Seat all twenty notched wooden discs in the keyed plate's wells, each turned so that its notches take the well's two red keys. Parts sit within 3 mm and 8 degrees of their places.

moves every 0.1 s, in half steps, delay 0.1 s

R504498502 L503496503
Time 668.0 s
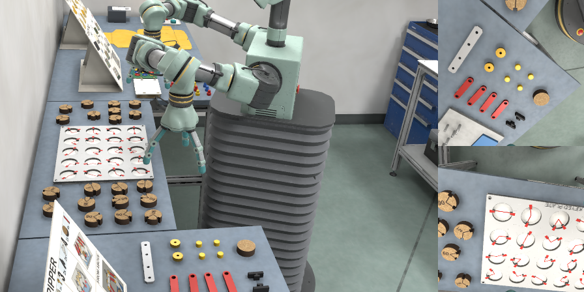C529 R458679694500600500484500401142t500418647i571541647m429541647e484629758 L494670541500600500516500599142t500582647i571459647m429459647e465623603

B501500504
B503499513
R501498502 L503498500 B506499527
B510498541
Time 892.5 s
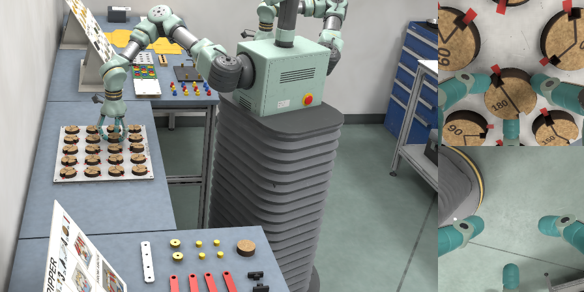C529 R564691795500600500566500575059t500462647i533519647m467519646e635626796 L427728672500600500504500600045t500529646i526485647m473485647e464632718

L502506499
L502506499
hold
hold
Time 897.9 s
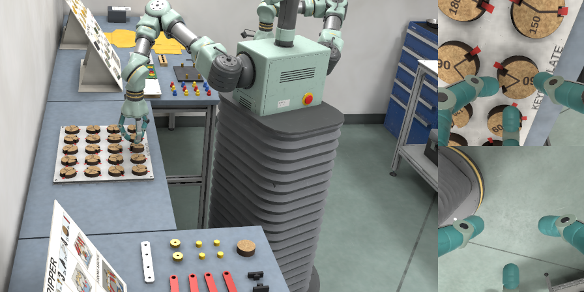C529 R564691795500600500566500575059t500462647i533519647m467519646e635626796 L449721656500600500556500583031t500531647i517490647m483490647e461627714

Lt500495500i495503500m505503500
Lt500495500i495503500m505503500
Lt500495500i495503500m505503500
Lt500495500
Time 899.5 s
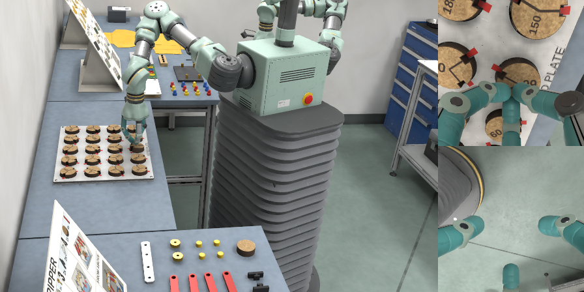C529 R564691795500600500566500575059t500462647i533519647m467519646e635626796 L449722656499600500556500583004t500510647i509495647m492495646e461628714

L503510495
L505510496
L503508497
L503508497
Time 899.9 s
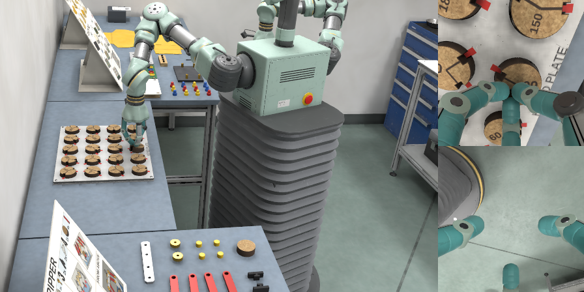C529 R564691795500600500566500575059t500462647i533519647m467519646e635626796 L449724655500600500556500583004t500510647i509495647m491495647e460629714

L502506499
L500506497
L499506498
L497506497
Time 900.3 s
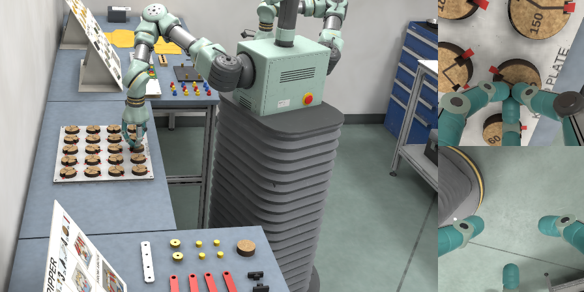C529 R564691795500600500566500575059t500462647i533519647m467519646e635626796 L449725655500600500556500583004t500510647i509495647m491495647e459630714

hold
L500504497
hold
L500506497
hold
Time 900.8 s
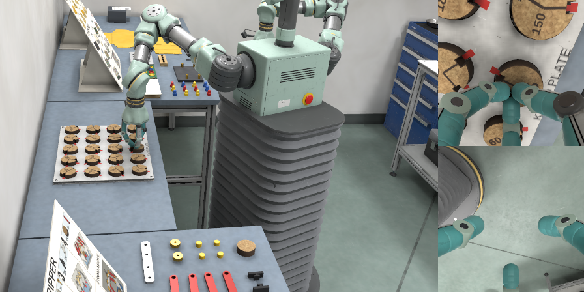C529 R564691795500600500566500575059t500462647i533519647m467519646e635626796 L449725655499600500556500583004t500510646i509496646m492496646e459631714

Lt500501500m501500500
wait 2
L500496497i500499500
L500484497t500505500i504497500m496497500
L500466497t500511500i510494500m491494500
L500446500t500504500i504497500m496497500
L500430500t500508500i509495500m491495500
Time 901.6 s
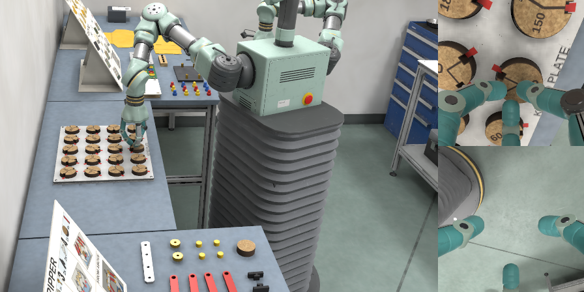C529 R564691795500600500566500575059t500462647i533519647m467519646e635626796 L449721655500600500556500583018t500518646i515491646m486492646e460627714

L498418501t500503500i504498500m495498500
L494408505t500512500i511494500m489494500
L492402512t500504500i503498500m496498500
L488400523t500510500i509495500m491495500
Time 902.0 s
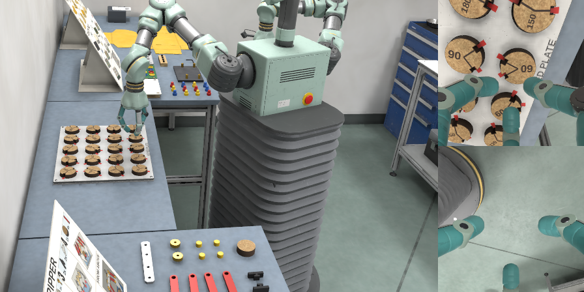C529 R564690795500600500566500575059t500462647i533519647m467519646e635626796 L448707656499600500556500583035t500526646i522487646m478487646e467616714

L486400530t500503500i503498500m496498500
L480404538t500511500i510494500m490494500
L477410544t500503500i503498500m497498500
L474422546t500510500i509495500m491494500
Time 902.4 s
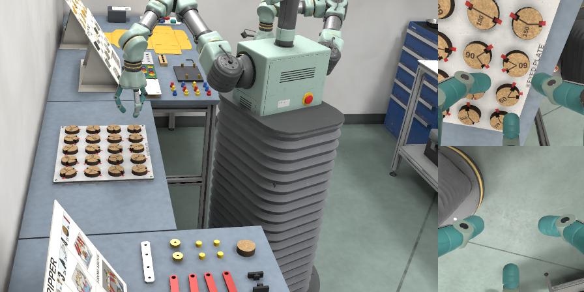C529 R564691795500600500566500575059t500462647i533519647m467519646e635626796 L445692662499600500556500583052t500534647i529483647m471483646e478606717

L474432546t500503500i503498500m497498500
L477444541t500511500i510494500m490494500
L480454535t500503500i503498500m497498500
L486464527t500510500i509495500m491495500
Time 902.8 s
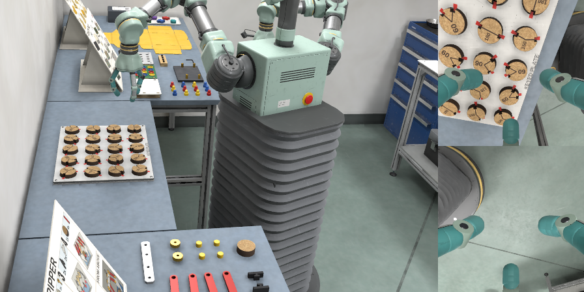C529 R564691796500600500566500575059t500462647i533519647m467519646e635626796 L441682669500600500556500583068t500542647i536479647m464479647e486602718

L490472519t500516500i514492500m486492500
L493482511t500523500i521488500m480488500
Lt500526500i524487500m477487500
Lt500524500i523487500m477487500
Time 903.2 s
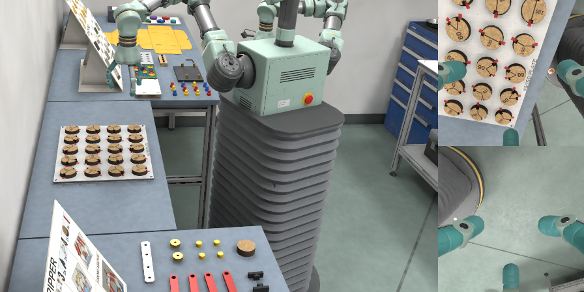C529 R564691795500600500566500575059t500462647i533519647m467519646e635626796 L439678672500600500556500583113t500565647i555468647m445468647e488600719

Lt500514500
Lt500507500
Lt500505499
Lt500503500
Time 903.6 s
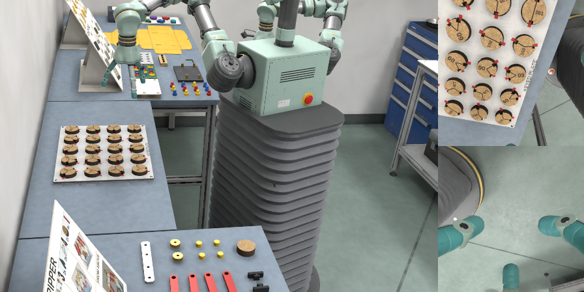C529 R564691795500600500566500575059t500462647i533519647m467519646e635626796 L439678672500600500556500583142t500581647i571459647m429459647e488600718

Lt500501500
hold
hold
hold
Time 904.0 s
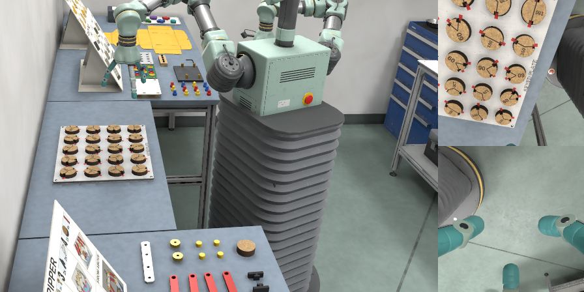C529 R564691795500600500566500575059t500462647i533519647m467519646e635626796 L439678672500600500556500583142t500582647i571459647m429459647e488600718

hold
hold
hold
hold
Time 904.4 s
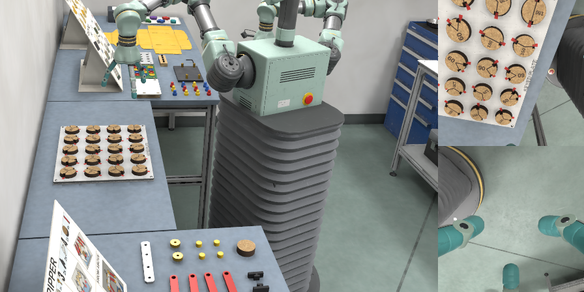C529 R564691795500600500566500575059t500462647i533519647m467519646e635626796 L439678672500600500556500583142t500582647i571459647m429459647e488600718

done
